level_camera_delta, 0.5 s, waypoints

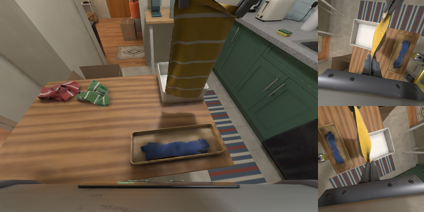R 190 67 324, -23 93 29, 0 -30 95, 2. L 51 49 315, 17 93 32, 13 30 -95, 2. Base. Head 0 54. Camera 1339, 0 81 58, 100 0 0

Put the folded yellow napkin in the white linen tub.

R526498528505495497499 L526494519505494503499 B500500500
